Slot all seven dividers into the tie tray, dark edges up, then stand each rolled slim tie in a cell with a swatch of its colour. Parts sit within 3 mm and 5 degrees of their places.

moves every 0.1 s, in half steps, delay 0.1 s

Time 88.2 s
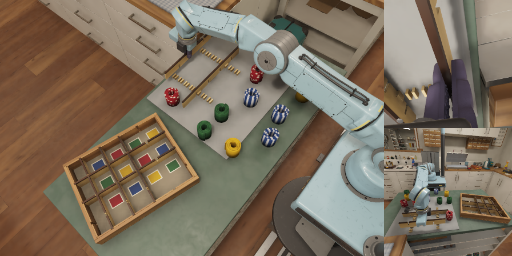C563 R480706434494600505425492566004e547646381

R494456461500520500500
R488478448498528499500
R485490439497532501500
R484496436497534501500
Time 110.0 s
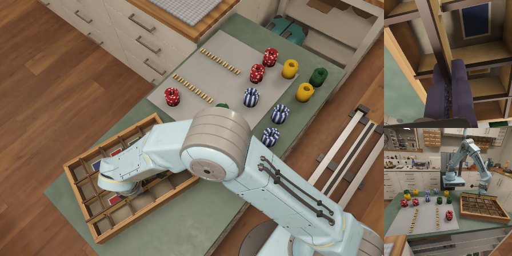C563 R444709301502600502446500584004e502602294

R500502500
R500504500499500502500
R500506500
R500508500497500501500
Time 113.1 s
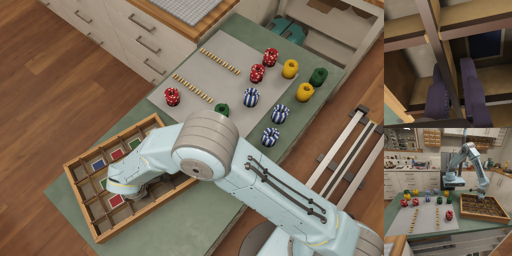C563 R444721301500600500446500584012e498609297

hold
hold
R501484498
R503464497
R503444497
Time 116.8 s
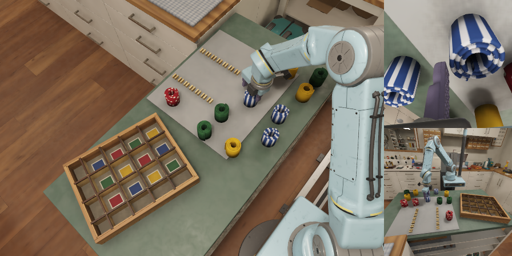C563 R542712384500600500446500584066e568600335

R496514505
R497508503
R499504502
hold
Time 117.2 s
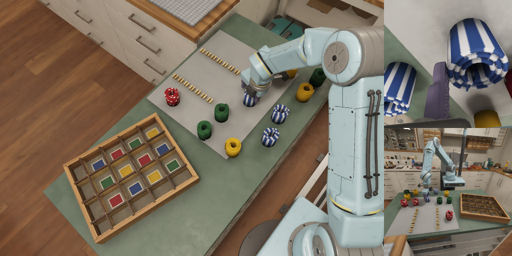C563 R541714384500600500446500584066e568602337

R500500500500500500479
hold
hold
hold
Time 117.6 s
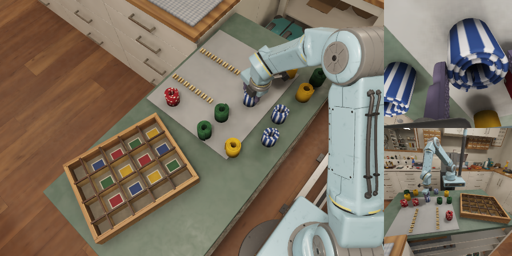C563 R541714384500600500446500584053e568602337

hold
hold
R500500500500500500490
hold
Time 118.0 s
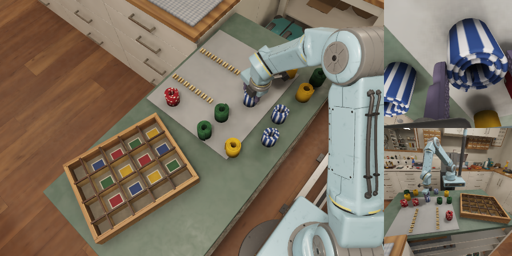C563 R541714384500600500446500584053e568602337

hold
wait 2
R500484500
R500464500
R500442500
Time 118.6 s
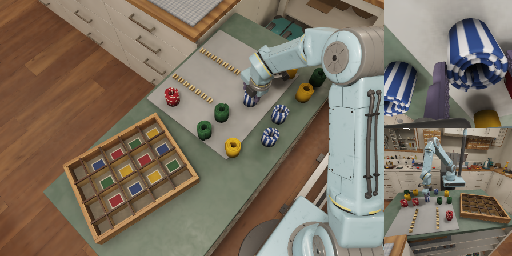C563 R541711384500600500446500584053e568600335

R496432499
R486432492
R469438486
R443464476
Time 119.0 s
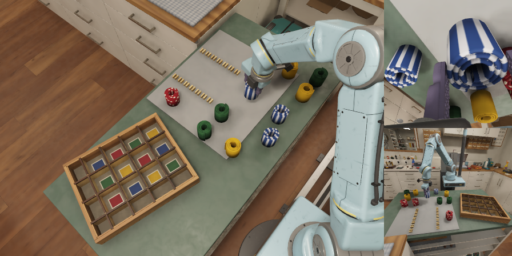C563 R539697383500600501446499584053e568592327

R421486465
R410500461
R408500460
R410500461
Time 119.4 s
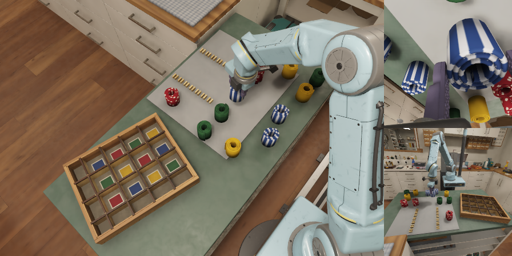C563 R522694376500600500446500584053e558591325

R410500461
R413500460
R413500460
R411500459
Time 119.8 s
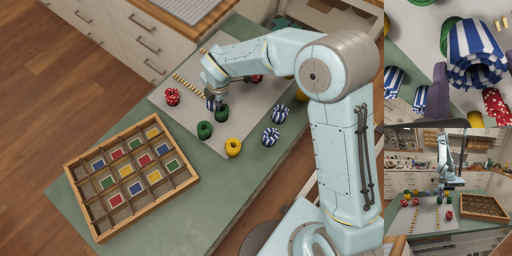C563 R502694367500600500446500584053e546592322

R411500459
R408498460
R411500459
R411502459
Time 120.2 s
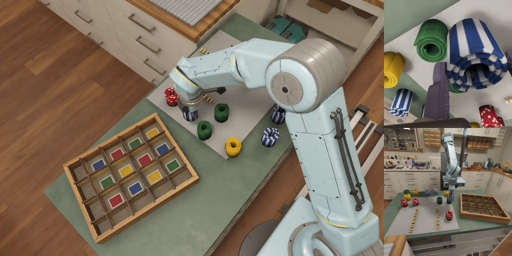C563 R482694358500600500446500584053e534595319

R411500457
R411500457
R411500459
R409500459
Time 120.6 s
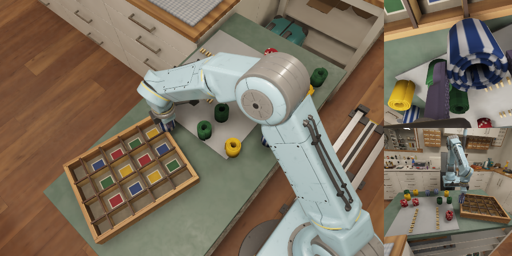C563 R462694349500600500446500584053e521600316

R410500461
R410500461
R411500459
R411500457
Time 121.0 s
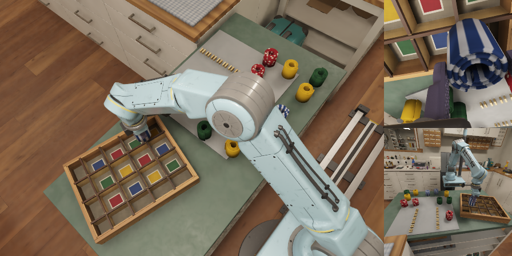C563 R442694340500600500446500584053e508608311

R413500460
R413500460
R413500460
R416500461
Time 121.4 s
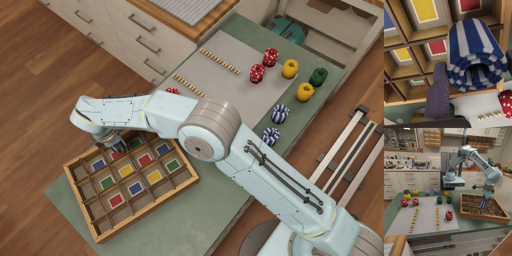C563 R423694331500600500446500584053e495620305

R423502466
R438518472
R454544480
R472560489
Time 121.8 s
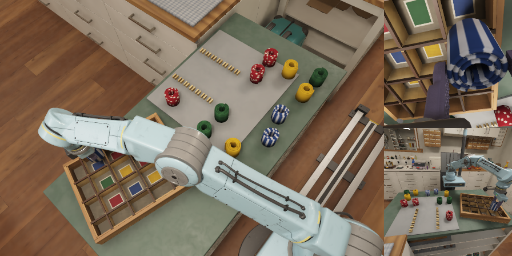C563 R408697324500600500446500584053e484637298

R489564496
R499554502
R501542503
R500526500
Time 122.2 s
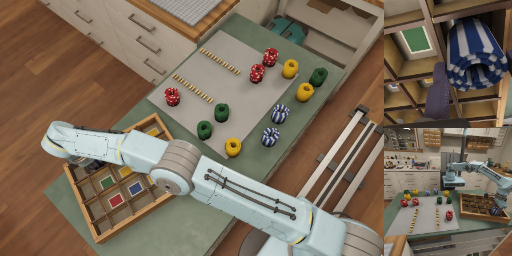C563 R405709323500600500446500584053e482644299

R500510500
R500500500
hold
hold
R500502500
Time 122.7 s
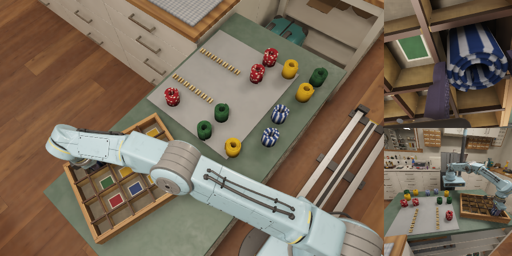C563 R405712323500600500446500584053e481644299

R501506498
R501508498
R500506500
hold
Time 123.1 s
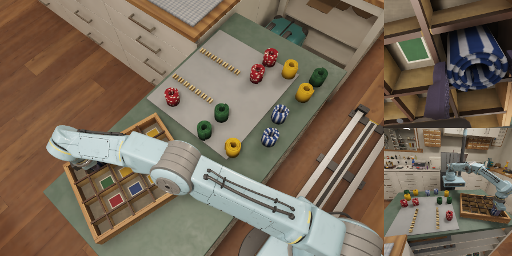C563 R405713323500600500446500584053e481645299

hold
R500500500500500500514
R500500500500500500509
hold
